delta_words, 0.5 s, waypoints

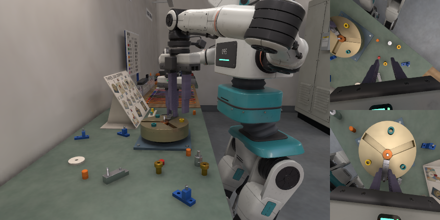R 29 266 986, 1 100 0, -82 0 58, 22. L 43 168 694, 0 100 0, 64 0 -77, 44. Base. Camera 1192, 0 24 97, 100 1 0

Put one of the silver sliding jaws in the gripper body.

R right 1 down 11 close 21 L down 1 B500500500
